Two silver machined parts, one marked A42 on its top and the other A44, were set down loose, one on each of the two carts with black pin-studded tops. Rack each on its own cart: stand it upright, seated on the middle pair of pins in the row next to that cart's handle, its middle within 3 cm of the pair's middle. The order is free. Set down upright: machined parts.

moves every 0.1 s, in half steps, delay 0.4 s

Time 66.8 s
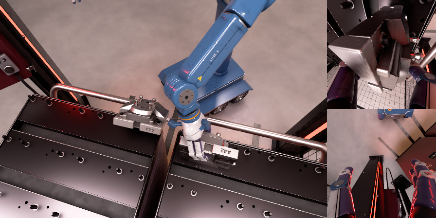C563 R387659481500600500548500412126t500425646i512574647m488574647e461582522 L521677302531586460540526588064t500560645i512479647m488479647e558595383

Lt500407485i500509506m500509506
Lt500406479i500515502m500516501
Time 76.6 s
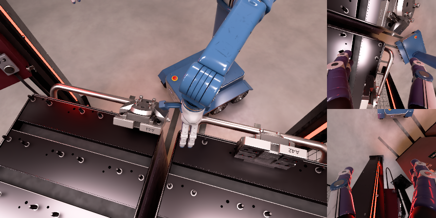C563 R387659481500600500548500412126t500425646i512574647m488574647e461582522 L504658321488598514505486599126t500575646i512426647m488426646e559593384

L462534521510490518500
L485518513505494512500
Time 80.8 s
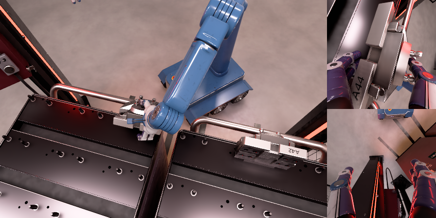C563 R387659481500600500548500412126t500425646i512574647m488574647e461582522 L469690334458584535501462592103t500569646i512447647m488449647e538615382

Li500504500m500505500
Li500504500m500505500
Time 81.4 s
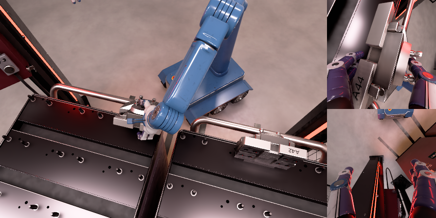C563 R387659481500600500548500412126t500425646i512574647m488574647e461582522 L469690335458584535501462592096t500569646i512453647m488457647e538615382

Li500505500
Li500505500
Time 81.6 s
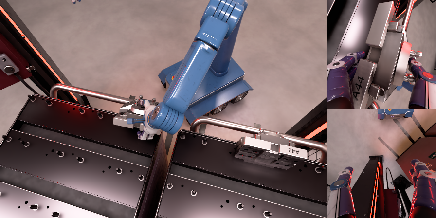C563 R387659481500600500548500412126t500425646i512574647m488574647e461582522 L469690335458584535501461592094t500569646i512457647m488460647e538615382

Li500505500
Li500505500
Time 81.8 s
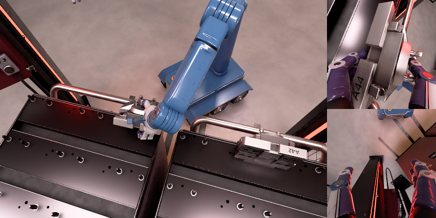C563 R387659481500600500548500412126t500425646i512574647m488574647e461582522 L469690335458584535501461592093t500569646i512459647m488458647e538615382

Li500505500
Li500505500
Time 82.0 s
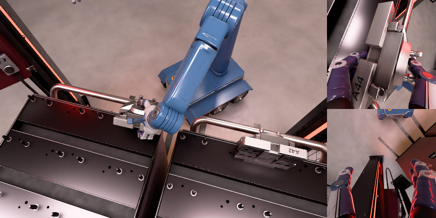C563 R387659481500600500548500412126t500425646i512574647m488574647e461582522 L469690335458584535501461592092t500569646i512462647m488458647e538615382

Li500505500
Li500506500
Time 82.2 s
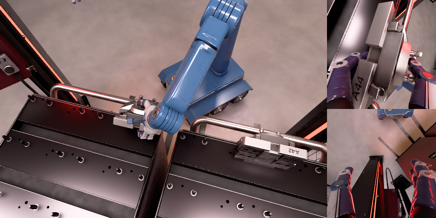C563 R387659481500600500548500412126t500425646i512574647m488574647e461582522 L469690335458584535501461592091t500569646i512465647m488458647e538615382

Li500506500
Li500506500
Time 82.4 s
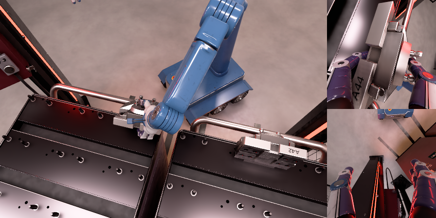C563 R387659481500600500548500412126t500425646i512574647m488574647e461582522 L469690335458584535501461592089t500569646i512468647m488458647e538615382

Li500506500
Li500506500
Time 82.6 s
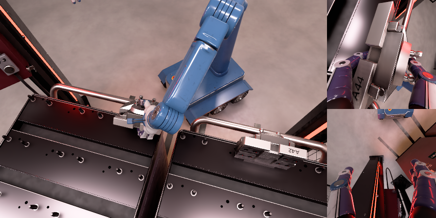C563 R387659481500600500548500412126t500425646i512574647m488574647e461582522 L469690335458584535501461592088t500569646i512471647m488458647e538615382

Lt500487501i500503499m500503500
Lt500475501i500509497m500510499
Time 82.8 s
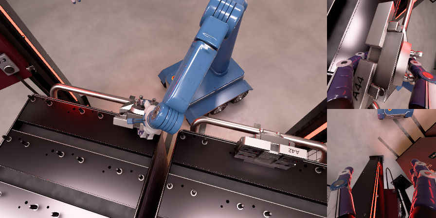C563 R387659481500600500548500412126t500425646i512574647m488574647e461582522 L469690335458584535501461592087t500569646i512473647m488458647e538615382

Lt500466500i500517494m500518498
Lt500462499i500523491m500521497
Lt500465499i500525490m500517498
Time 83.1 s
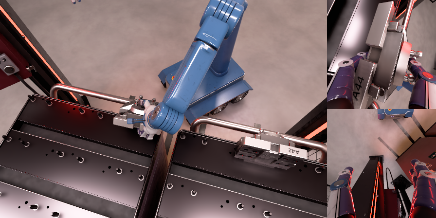C563 R387659481500600500548500412126t500425646i512574647m488574647e461582522 L469690335458584535501461592085t500569646i512477647m488458647e538615382

Li500526489m500511499
Lm500506500
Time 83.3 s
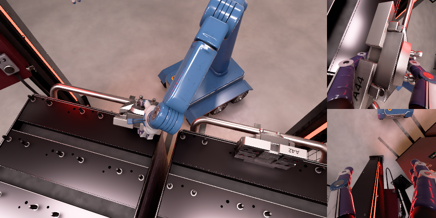C563 R387659481500600500548500412126t500425646i512574647m488574647e461582522 L469690335458584535501461592081t500566646i512477647m488459646e538615382

L509502508i500526489
Lt500469500i500521492m500502501
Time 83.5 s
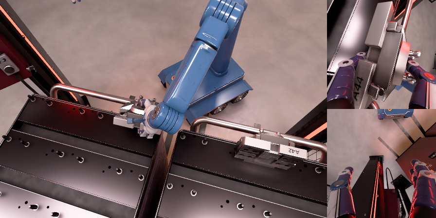C563 R387659481500600500548500412126t500425646i512574647m488574647e461582522 L469689335459583536501461592072t500561645i512476647m488467645e538615382

Lt500458502i500521495m500506503
Lt500438502i500517503m500514508
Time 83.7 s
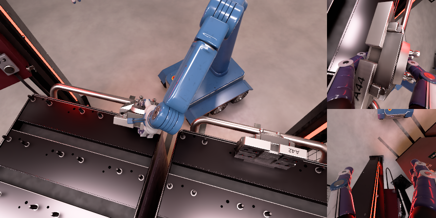C563 R387659481500600500548500412126t500425646i512574647m488574647e461582522 L469689335459583536502461592069t500560645i512476647m488471644e538615382

Lt500418495i500513507m500520510
Lt500404483i500514506
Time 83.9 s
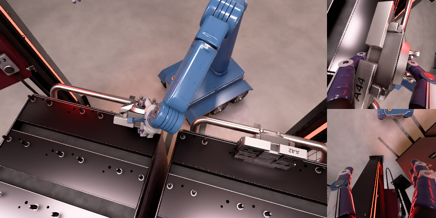C563 R387659482500600500548500412126t500425646i512574647m488574647e461582522 L469689335459584536502461592069t500559645i512476647m488470644e538615382

Lt500405482i500512502m500525503
Lt500399480i500512500m500533500
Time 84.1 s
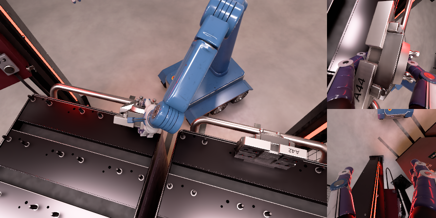C563 R387659482500600500548500412126t500425646i512574647m488574647e461582522 L469689335459584536502461592069t500559646i512476647m488469646e538615382

Lt500402484m500529499
Lt500410487i500553480m500570482
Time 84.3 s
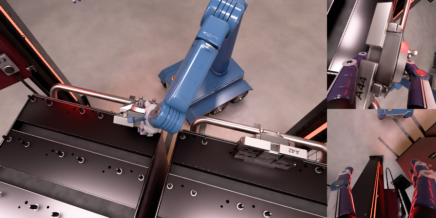C563 R388658482500600500548500412126t500425646i512574647m488574647e461582522 L470688335458583538503460592073t500559651i512476653m488462653e538616382

Lt500426494i500580420m500606422
Lt500434494i500552374m500578372
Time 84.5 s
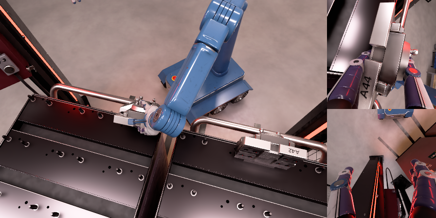C563 R388659481500600500548500412126t500425646i512574647m488574647e461582522 L470688334459582539504459591081t500563651i512473657m488457656e537617381

Lt500432490i500526369m500528368
Lt500426488i500520369
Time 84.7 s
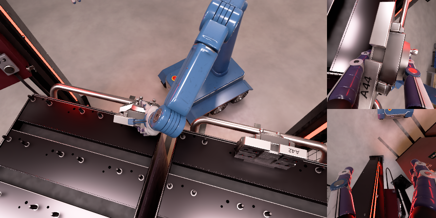C563 R388659481500600500548500412126t500425646i512574647m488574647e461582522 L470688334459582539505459591086t500563652i512473657m488446655e537618381

Lt500426491i500519371m500519371
Lt500417487i500505371m500506372
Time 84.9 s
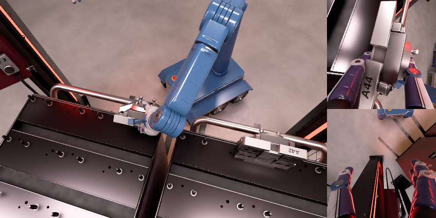C563 R388659481500600500548500412126t500425646i512574647m488574647e461582522 L470688334459582539505460591067t500568650i512485654m488482653e537618381

Lt500410484i500497371m500496373
Lt500402482i500494373
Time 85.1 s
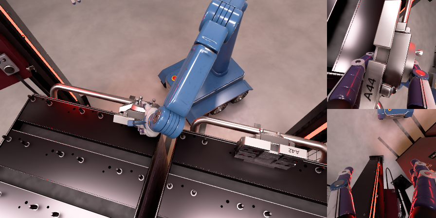C563 R387659480500600500548500412126t500425646i512574647m488574647e461582522 L469689333458583537504460592063t500570648i512491652m488488650e538617381

hold
Lt500398485i500490378m500490380
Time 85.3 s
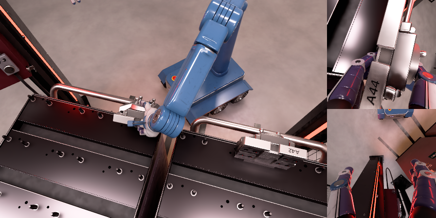C563 R387659481500600500548500412126t500425646i512574647m488574647e461582522 L469690333458583536502462592063t500575644i512496648m488493646e538616381

Lt500398485
Lt500399486i500490381
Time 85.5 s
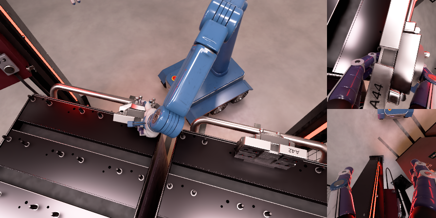C563 R387659480500600501548500412126t500425646i512574647m488574647e461582522 L468691332458584535502462593063t500579640i512500644m488498642e538616381

L512486516
Lt500401487
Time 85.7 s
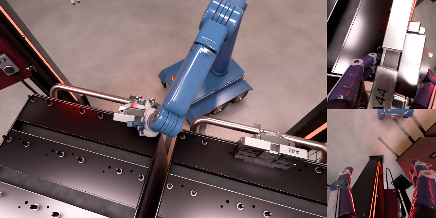C563 R387659480500600501548500412126t500425646i512574647m488574647e461582522 L468691333458584535502462593063t500581637i512502640m488500638e538615382

Li500490385
L513472512496494498500t500402488m500490387
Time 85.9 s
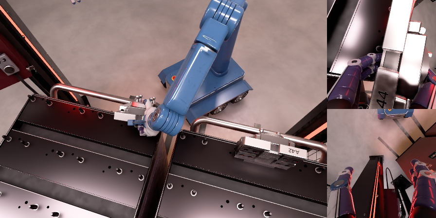C563 R387659481500600500548500412126t500425646i512574647m488574647e462582522 L469691334458584535502462593063t500579638i512501637m488499635e538615382

L512452511492494500500t500402489
L512432511487496501500
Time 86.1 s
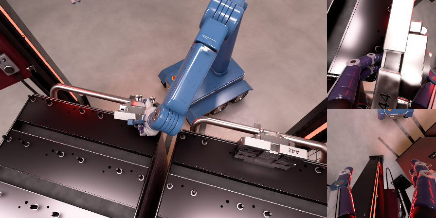C563 R387659481500600500548500412126t500425646i512574647m488574647e461582522 L469691334458583536503461592062t500579638i512501635m488499633e538615382

L513420515489496502500t500401489
L516422524490496501500
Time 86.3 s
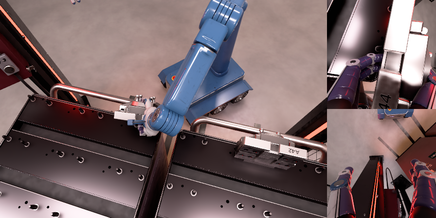C563 R387659481500600500548500412126t500425646i512574647m488574647e461582522 L469691334458583536503461592062t500579638i512501635m488499633e538616382

L514422531492498500500t500401490
L508428536490500501500t500398486
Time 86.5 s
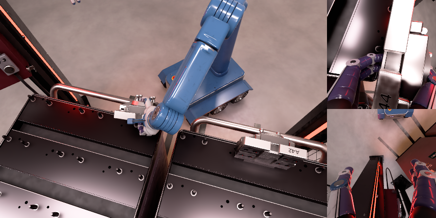C563 R387659480500600501548500412126t500425646i512574647m488574647e461582522 L468690334458585533503465594062t500580637i512501634m488500632e539612382

L499436541487502501500t500398487
L489440542483504502500t500397486
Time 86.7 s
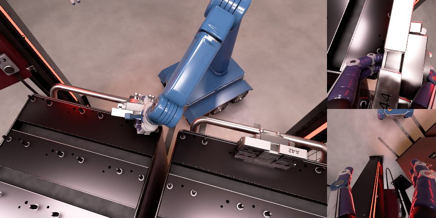C563 R387659480501600501548500412126t500425646i512574647m488574647e461582522 L468685333457586528503471596062t500580637i512502634m488500632e543605383

L482440537480504502500t500397485
L473444535479504503500
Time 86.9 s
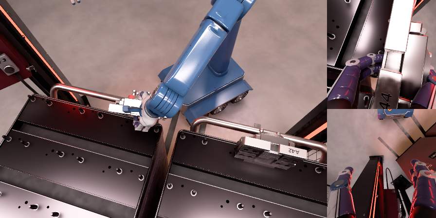C563 R387659480501600501548500412126t500425646i512574647m488574647e461582522 L467676332455587519503481598062t500580637i512502633m488500632e546598385

L460444530477504504500t500396484
L448454525481502503500
